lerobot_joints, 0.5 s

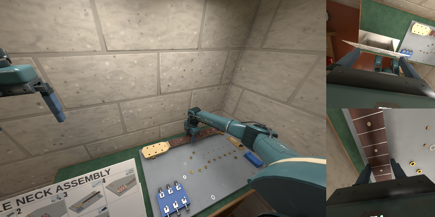R joints 55 48 -64 64 -110 79 -77, 530 -398 45, 1 0 -100, -100 0 -1, 54. L joints 122 42 -91 99 117 -106 60, 414 184 448, 0 0 -100, 0 -100 0, 110. Torso joints 444. Base. Head -22 32. Camera 112 -33 610, 79 -32 -53, -37 -93 0
{"right_j1.pos": 55.3, "right_j2.pos": 47.7, "right_j3.pos": -64.4, "right_j4.pos": 64.2, "right_j5.pos": -110.2, "right_j6.pos": 78.5, "right_j7.pos": -76.5, "right_grip.pos": 49, "left_j1.pos": 122.3, "left_j2.pos": 42.3, "left_j3.pos": -91.4, "left_j4.pos": 98.7, "left_j5.pos": 117.4, "left_j6.pos": -105.9, "left_j7.pos": 60.0, "left_grip.pos": 100, "t1.pos": 443.6, "forward.pos": 0.0, "left.pos": 0.0, "turn_left.pos": 0.0, "pan.pos": -22.0, "tilt.pos": 32.1}

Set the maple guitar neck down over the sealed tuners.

{"right_j1.pos": 55.8, "right_j2.pos": 49.3, "right_j3.pos": -64.1, "right_j4.pos": 67.1, "right_j5.pos": -109.8, "right_j6.pos": 80.0, "right_j7.pos": -75.4, "right_grip.pos": 27, "left_j1.pos": 122.4, "left_j2.pos": 42.4, "left_j3.pos": -91.4, "left_j4.pos": 98.9, "left_j5.pos": 117.4, "left_j6.pos": -105.9, "left_j7.pos": 60.1, "left_grip.pos": 100, "t1.pos": 443.7, "forward.pos": 0.0, "left.pos": 0.1, "turn_left.pos": 0.0, "pan.pos": -22.0, "tilt.pos": 32.1}
